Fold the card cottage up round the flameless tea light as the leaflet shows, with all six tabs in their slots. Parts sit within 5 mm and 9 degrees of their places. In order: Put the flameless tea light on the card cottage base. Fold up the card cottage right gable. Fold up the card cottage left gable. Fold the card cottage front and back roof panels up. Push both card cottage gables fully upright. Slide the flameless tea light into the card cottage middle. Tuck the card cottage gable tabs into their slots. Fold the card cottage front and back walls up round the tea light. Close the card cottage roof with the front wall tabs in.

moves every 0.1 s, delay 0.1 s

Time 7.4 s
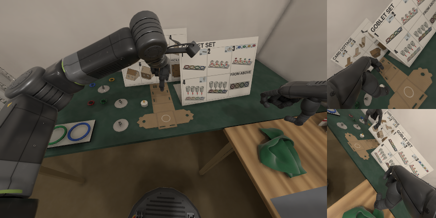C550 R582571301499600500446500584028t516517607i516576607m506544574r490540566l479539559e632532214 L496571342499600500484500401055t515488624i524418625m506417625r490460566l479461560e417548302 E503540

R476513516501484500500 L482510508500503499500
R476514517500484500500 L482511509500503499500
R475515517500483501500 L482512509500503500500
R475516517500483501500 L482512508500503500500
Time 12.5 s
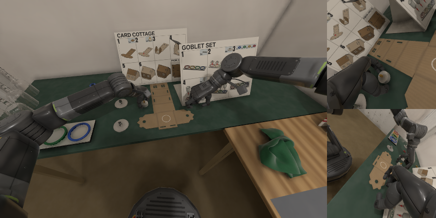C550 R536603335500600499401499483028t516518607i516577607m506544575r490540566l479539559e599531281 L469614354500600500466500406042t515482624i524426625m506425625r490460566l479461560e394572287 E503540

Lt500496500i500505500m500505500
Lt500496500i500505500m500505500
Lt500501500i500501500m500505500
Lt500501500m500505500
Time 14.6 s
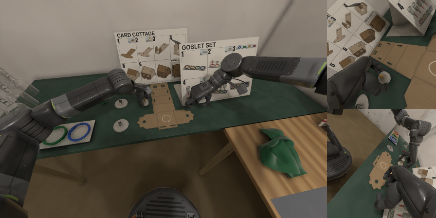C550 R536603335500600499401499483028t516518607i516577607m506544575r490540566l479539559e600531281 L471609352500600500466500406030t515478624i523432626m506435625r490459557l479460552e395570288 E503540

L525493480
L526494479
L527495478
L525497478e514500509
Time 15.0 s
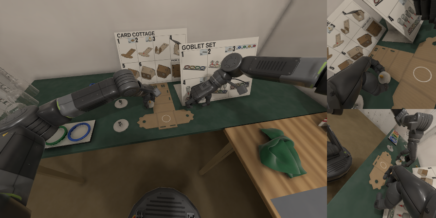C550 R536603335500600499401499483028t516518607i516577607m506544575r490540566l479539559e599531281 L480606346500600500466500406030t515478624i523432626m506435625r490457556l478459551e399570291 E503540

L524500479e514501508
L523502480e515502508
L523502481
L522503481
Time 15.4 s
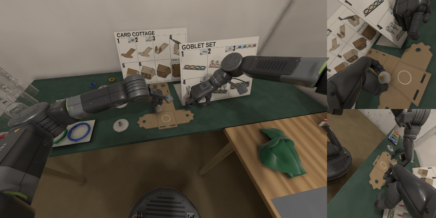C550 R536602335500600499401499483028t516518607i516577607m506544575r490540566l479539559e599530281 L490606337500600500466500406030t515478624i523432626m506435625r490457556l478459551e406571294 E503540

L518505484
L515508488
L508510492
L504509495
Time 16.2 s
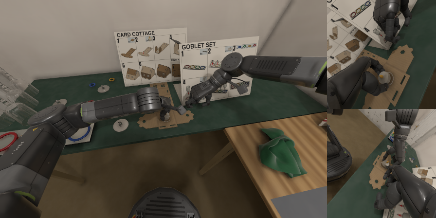C550 R536602335500600499401499483028t516518607i516577607m506544575r490540566l479539559e599530281 L498611330500600500466500406030t515478624i523432626m506435625r490457556l478459551e411575295 E503540

hold
L500500499
L501502498
L501503498
L501503498
L500503498t500488497i500507498l500499500
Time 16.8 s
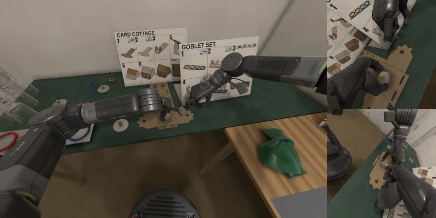C550 R536602335500600499401499483028t516518607i516577607m506544575r490540566l479539559e599530281 L498612330500600500466500406030t515478624i523432626m506435625r490457556l478459551e412575295 E503540

L501504498
hold
hold
hold
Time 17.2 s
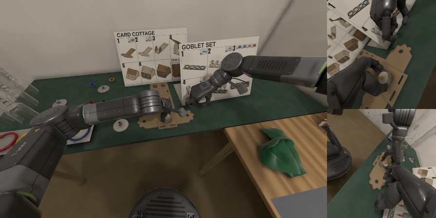C550 R536602335500600499401499483028t516518607i516577607m506544575r490540566l479539559e599530281 L499613330500600500466500406030t514479624i524433625m506435625r490457556l478458551e412576295 E503540

Lt501494499i500503499m500502499
Lt500499500i500500501m500500501
Lt500501500i500499500m500499500
Lt500502500i500498500m500498500
Lt500502500i500497500m500497500
Lt500502500i500496500m500497500
Lt501509500i500488500m500486500r500502504l501502502
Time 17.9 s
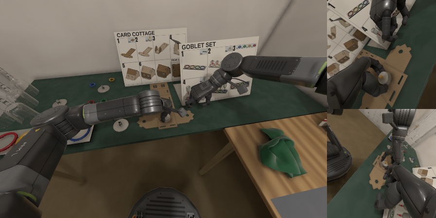C550 R536602335500600499401499483028t516518607i516577607m506544575r490540566l479539559e599530281 L499613330500600500466500406034t514481624i524431625m506433625r490457556l478458551e412576295 E503540

Lt501512500i500484500m500482500r500501503l500501502
Lt502513500i499485499m500482499r500502507l500501504
Lt501507500i499489499m500488499r500500504l500501503
Lt500498500i499494500m501493500r500500504l501502504
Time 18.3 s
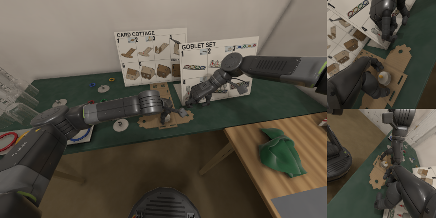C550 R536602335500600499401499483028t516518607i516577607m506544575r490540566l479539559e599530281 L499613330500600500466500406065t515494624i523414624m506413624r490459562l478460555e412576295 E503540

Lt500495501i500500501m500498501r500501504l501501505
Lt500490500i500506501m500504501r500501502l501500503
Lt500486499i500509500m500507500r500500498l501499499
Lt501485499i500508500m500508500r500500497
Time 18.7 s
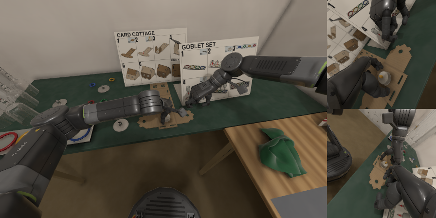C550 R536602335500600499401499483028t516518607i516577607m506544575r490540566l479539559e599530281 L499613330500600500466500406060t515489624i523415625m506413625r490460565l479461559e412576296 E503540

Li500506500m500506500r500500497
Lt500496500i500505500m500505500r500500497l500500498
Lt500502500i500503500l500500498
Lt500504500i500501500m500501500r500500497l500500498
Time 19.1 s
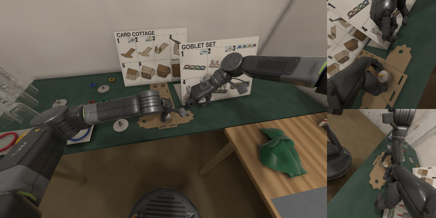C550 R536602335500600499401499483028t516518607i516577607m506544575r490540566l479539559e599530281 L499613330500600500466500406041t516478624i523421625m506421625r490459561l479460555e412576295 E503540

Lt499506500m500499500r500499498l500499498
Li500499500r500499500l500499500
L499500499t500505500m500498500r500500502l500500501
L499494499i500499500r500500503l500501503
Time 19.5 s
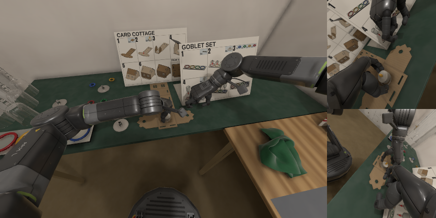C550 R536602335500600499401499483028t516518607i516577607m506544575r490540566l479539559e599530281 L499613330500600500466500406048t515483624i523421625m506421625r490459560l478459554e412576295 E503540

L499487498r500500503
L499477496t500503501i500498500m500499501r500500502l500501502
L499473492r500500502l500500502
L497476486500501500500r500500502e497487502
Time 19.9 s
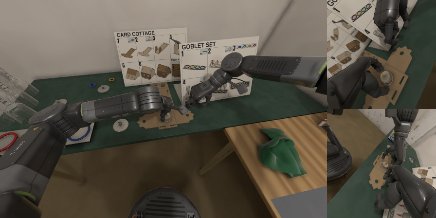C551 R536602335500600499401499483028t516518607i516577607m506544575r490540566l479539559e599530281 L499608329500600500466500406053t515487624i523419625m506419625r490459563l478460557e412574296 E503540

L495484480500502500500l501500502e494491500
L493492474500503500500r500500502e492496498
L493495470500503500500e491500497
L491498470500503500500r500501501
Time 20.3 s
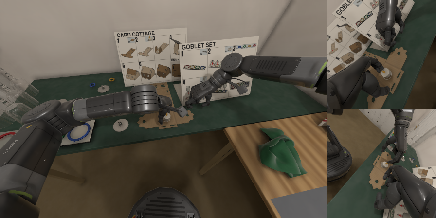C550 R536602335500600499401499483028t516518607i516577607m506544575r490540566l479539559e599531281 L496602320500600500463500407054t515488625i523419625m506419626r490459565l479461559e409571296 E503540

L490501472500504500500
L488506475
L487507479499503500500
L489508484
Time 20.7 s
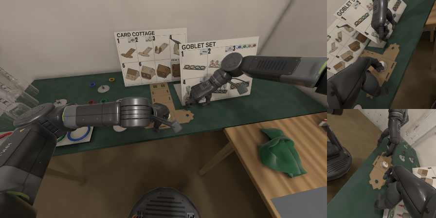C550 R536602335499600499401499483028t516518607i516577607m506544575r490540566l479539559e599530281 L493603311500600501459500409054t515488625i523419625m506419626r490460566l479461559e406572294 E503540

L491506489500502500500
hold
hold
hold
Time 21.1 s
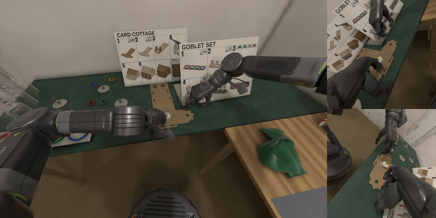C550 R536602335500600499401499483028t516518607i516577607m506544575r490540566l479539559e599530281 L490606308500600500457500410054t515488625i523419625m506419626r490460566l479461559e402574291 E503540

hold
Lt516493501i501490500m500495501r500500501
Lt542470493i502471495m500482501r499500516l500502505
Lt553447477i503450481m499457497r496474548l497494528
Lt536432460i502452475m498444484r492423547l487461544
Lt501434455i501472482m498454480r493402517l478425525
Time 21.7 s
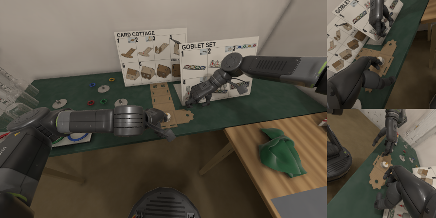C550 R536602335500600499401499483028t516518607i516577607m506544575r490540566l479539559e599530281 L490605308500600500457500410054t556462619i525389620m506398628r490459587l481461568e402574291 E503540

Li500490491r496425488l481426499
Lt488484489i500495495m500490491l493461489
Lt494499502i501500500m500502502r500491492l499489492
Lt496508511i502510508m500549520r501523513l502506504
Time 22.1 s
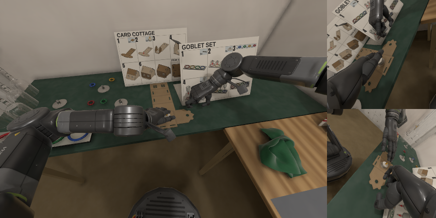C550 R536602335500600499401499483028t516518607i516577607m506544575r490540566l479539559e599530281 L490605308500600500457500410027t560398575i526360601m504352608r482361604l457384592e402574291 E503540

Lt488514516i502524518m501597500r505577512l509542512
Lt479519515i502525517m501596458r507600473l518575491
Lt479515509i501518511m500557442r506572444l517568460
Lt486509503i500510505r503526445l515532451
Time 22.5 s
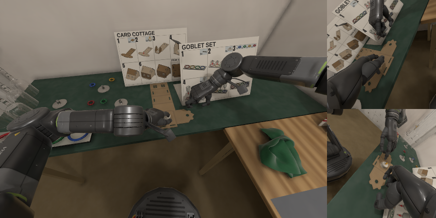C550 R536602335500600499401499483028t516518607i516577607m506544575r490540566l479539559e599530281 L490605308500600500457500410000t547412592i529379616m505446608r487437614l463430604e402574291 E503540

Lt494503499i500505502m500501487l506505473
Lt498502500m500500493l501500493
Lm500499495l500500497
Ll500499497
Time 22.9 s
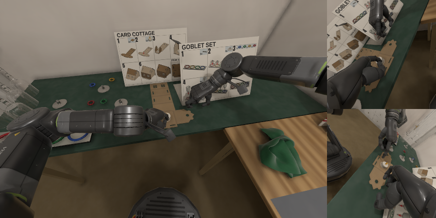C550 R536602335500600499401499483028t516518607i516577607m506544575r490540566l479539559e599530281 L490605308500600500457500410000t533420593i529390621m505460567r490463559l479463557e402574291 E503540

hold
hold
hold
L499496502498500501500
L499493506496499502500
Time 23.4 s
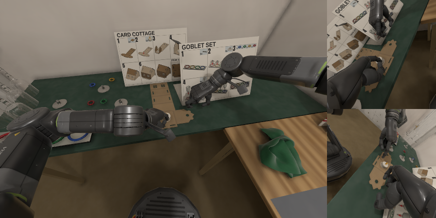C550 R536602335500600499401499483028t516518607i516577607m506544575r490540566l479539559e599530281 L490605308500600500457500410000t533421594i529390621m505460564r491463559l478462555e402574291 E503540

L500490511493499503500
L502490515492499504500
L503490518491499504500
L504492519491498504500
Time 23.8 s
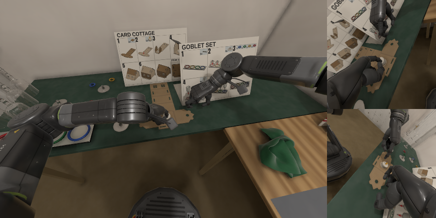C550 R536602335500600499401499483028t516518607i516577607m506544575r490540566l479539559e599530281 L490603311496600492459491409000t533422594i529390621m505460564r491463559l478462555e404571293 E503540

L504495521491498504500
L505498522492498504500
L506502524492499503500e517493508
L508506525492499503500
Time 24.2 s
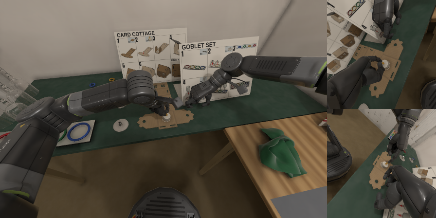C550 R536602335500600499401499483028t516518607i516577607m506544575r490540566l479539559e599530281 L492601320490597478462476411000t533422594i529390621m505460564r491463559l478462555e412567298 E503540

L506511519494499502500
L503514510497499502500
L500515502
L499512499
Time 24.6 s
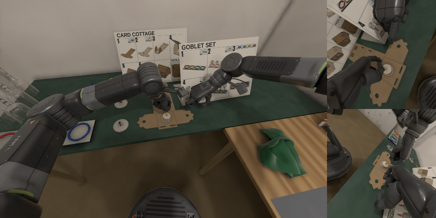C550 R536603335500600499401499483028t516518607i516577607m506544575r490540566l479539559e599530281 L494605326488595471464468412000t533422594i529390621m505460564r491463559l478462555e415567299 E503540

L498507495
L497504493
L497501492
L498500493
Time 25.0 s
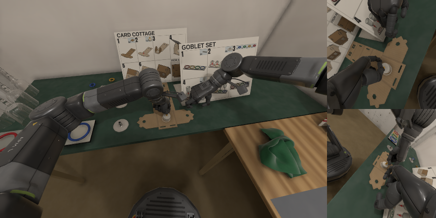C550 R536602335500600499401499483028t516518607i516577607m506544575r490540566l479539559e599530281 L493609325488595471464469412000t533422594i529390621m505460564r491463559l478462555e414570298 E503540

L498498494
hold
L499499498
hold
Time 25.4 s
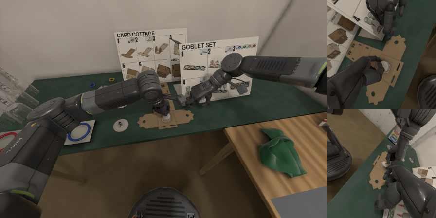C550 R536602335499600499401499483028t516518607i516577607m506544575r490540566l479539559e599530281 L493609323488595471464469412000t533422594i529390621m505460564r491463559l478462555e414570298 E503540

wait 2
L499498498
L498499497
hold
L499499498
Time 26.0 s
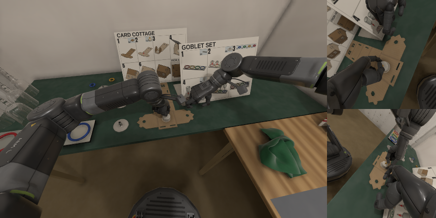C550 R536602335500600499401499483028t516518607i516577607m506544575r490540566l479539559e599530281 L493609323488595471464469412000t533422594i529390621m505460564r491463559l478462555e413570298 E503540

L500495501
L500490504
L499484502501500499500
L498480498503501498500
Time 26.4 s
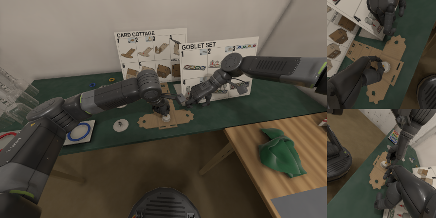C550 R536602335500600499401499483028t516518607i516577607m506544575r490540566l479539559e599530281 L493608324488595471464469412000t533422594i529390621m505460564r491463559l478462555e414569298 E503540

L497484490506502497500
L496490484508502497500
L495497477510502496500
L494501473511501495500
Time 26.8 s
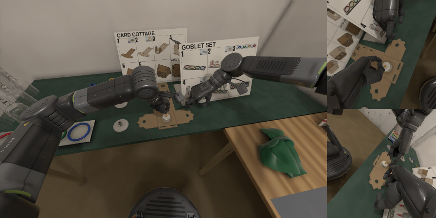C550 R536602335499600499401499483028t516518607i516577607m506544575r490540566l479539559e599530281 L492602321490597478461476411000t533422594i529390621m505460564r491463559l478462555e410568297 E503540

L495508469511502495500e482509489
L497514470510502495500e485512489
L499519477508502496500e489515490
L500520486506501497500e493516491
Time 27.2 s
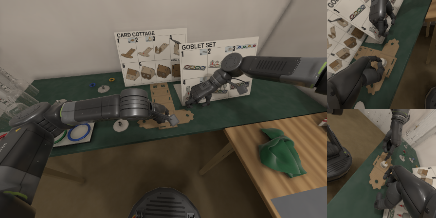C550 R536602335499600499401499483028t516518607i516577607m506544575r490540566l479539559e599531281 L490605311496600493458492410000t533422594i529390621m505460564r491463559l478462555e404571293 E503540

L501518493504500498500e496513493
L501514496503500499500
R500499499 L500510499
L499508500
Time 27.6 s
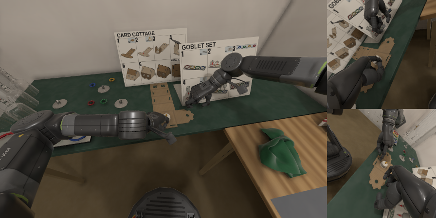C550 R536602335500600499401499483028t516518607i516577607m506544575r490540566l479539559e599531281 L491612307499600500457500410000t533422594i529390621m505460564r491463559l478462555e402577290 E503540

L499506500
L500503500
hold
L500500499
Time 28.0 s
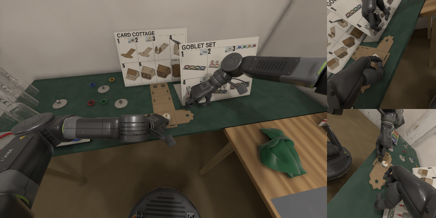C550 R536602335500600499401499483028t516518607i516577607m506544575r490540566l479539559e599531281 L491615308500600500457500410000t533422594i529390621m505460564r491463559l478462555e402578289 E503540

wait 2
Li499500501
Ri503495503
hold
Ri504491497 Li500499500
Ri503490496
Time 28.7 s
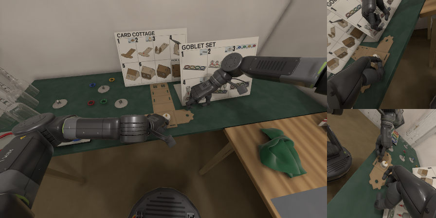C550 R536602335500600499401499483026t516518607i519573610m506544575r490540566l479539559e599531281 L491615308500600500457500410000t533422594i528390622m505460564r491463559l478462555e402578290 E503540

Ri502491496 Li500499499
Ri501491495
Ri501492495
Ri500492495 Li500501500
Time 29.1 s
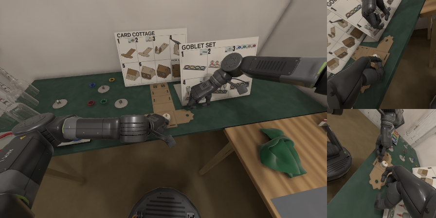C550 R536602335500600499401499483020t516518607i522562604m506544575r490540566l479539559e599531281 L491615308500600500457500410000t533422594i529389621m505460564r491463559l478462555e401578289 E503540

Ri500493494 Li500502500
Ri499493494
Ri499494494 Li500502501
Ri499494494 Li500503501
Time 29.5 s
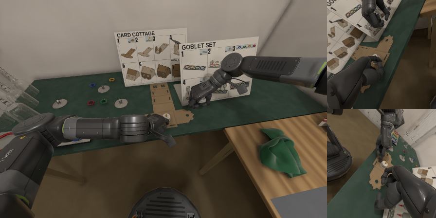C550 R536602335500600499401499483015t516518607i521551596m506544575r490540566l479539559e599531281 L491615308500600500457500410000t533422594i529389620m505460564r491463559l478462555e402578289 E503540

Ri500494494
Ri499495495
R499501499i500495496 Li500502501
R497504499i499495496
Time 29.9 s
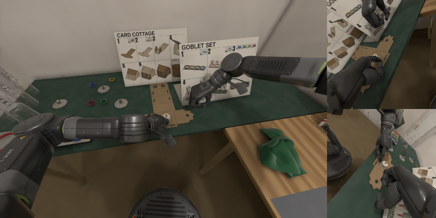C550 R536602335500600499401499483012t516518607i521544589m506544575r490540566l479539559e599531281 L491615308500600500457500410000t533422594i529391621m505460564r491463559l478462555e402578289 E503540

R496509499i499495496 Li500503501
R495514500i499495496 Li500502501
R495517500i500495496
R495519500i500496495
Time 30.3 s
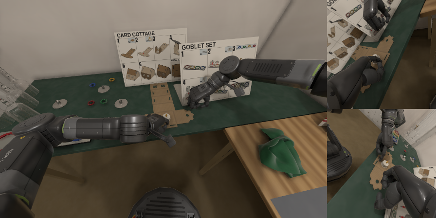C550 R535606335500600499401499483009t516518607i520538585m506544575r490540566l479539559e599532282 L491615308500600500457500410000t533422594i529391621m505460564r491463559l478462555e402578290 E503540

R496515499i500496495 Li500501501
R497510499
R498504499501500500500
Li499500500
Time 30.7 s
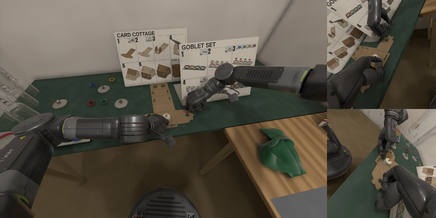C550 R534612335500600499401499483006t516518607i520533579m506544575r490540566l479539559e597536284 L491615308500600500457500410000t533422594i529391622m505460564r491463559l478462555e402578289 E503540

hold
hold
R505490496500501500500
R510480492
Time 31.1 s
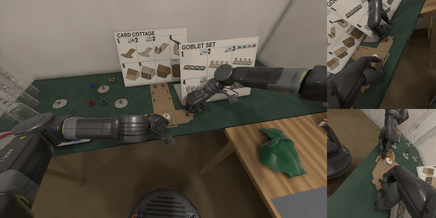C550 R534612335500600499401499484006t516518607i520533578m506544575r490540566l479539559e598535284 L491615308500600500457500410000t533422594i528390622m505460564r491463559l478462555e402578289 E503540

R514473491500502500500
R513473491500502500500
R512474491500502500500 Li500500499
R510476490
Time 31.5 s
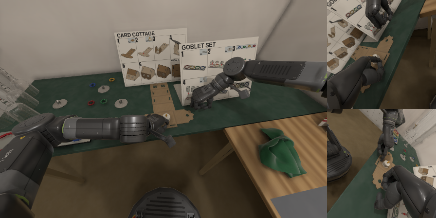C550 R539602332499600500401499486006t516518607i520533578m506544575r490540566l479539559e603530278 L491615308500600500457500410000t533422594i528390622m505460564r491463559l478462555e401578290 E503540

R507483493500501500500 Li501500500
R503492497 Li500501500
Li500501501
hold
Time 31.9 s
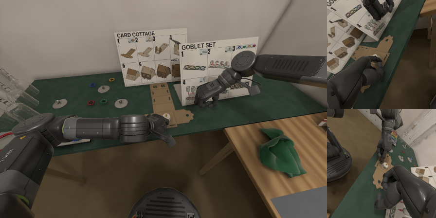C550 R541598330499600500401499487006t516518607i520533578m506544575r490540566l479539559e606528275 L491615308500600500457500410000t533422594i529390621m505460564r491463559l478462555e401578290 E503540

hold
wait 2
R502498499
R507496499501501499500
R515492500502503498500
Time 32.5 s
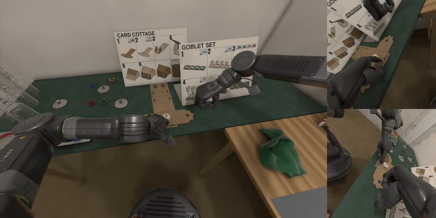C550 R542598330500600500401500487006t516518607i520533578m506544575r490540566l479539559e606528275 L491615308500600500457500410000t533422594i529390622m505460564r491463559l478462555e401578290 E503540

R524489500502505496500 Li500500499
R533485499503507496500e512487482
R540482498503508495500e515485476
R545479495504510495500e518485470 Li500501501
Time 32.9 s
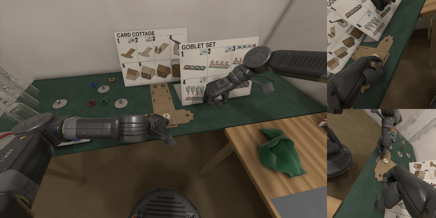C550 R554593330505600504400505496006t516518607i520533578m506544575r490540566l479539559e611523267 L491615308500600500457500410000t533422594i529390620m505460564r491463559l478462555e401578289 E503540

R549479492504511495500e520487465
R552478488504512496500e522491461
R552478485504513497500e522494458 Li500500501
R551480481504514499500e522498455
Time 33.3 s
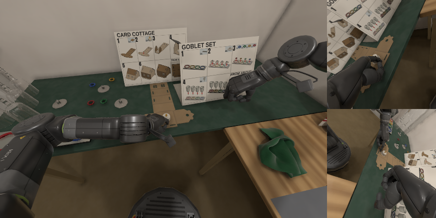C550 R572585327510599507401510510006t516518607i520533578m506544575r490540566l479539559e617520257 L491614308500600500457500410000t533422594i529390621m505460564r491463559l478462555e401578290 E503540

R546484477504513500500e521503453
R541488475504513502500e520510453
R535492475503512503500e519518455 Li500501500
R526496475503511506500e517525459
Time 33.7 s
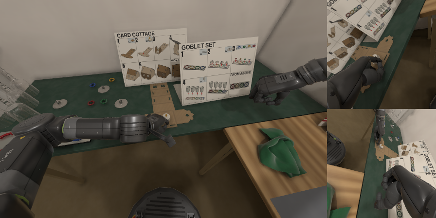C550 R589580319510599511404507528006t516518607i520533578m506544575r490540566l479539559e626521238 L491615308500600500457500410000t533422594i529390622m505460564r491463559l478462555e401578290 E503540

R518500477503509507500e514528464
R509503480503507508500e512533468 Li500499499
R500505483502504508500e509534476
R492506487502502509500e507537483 Li501500499
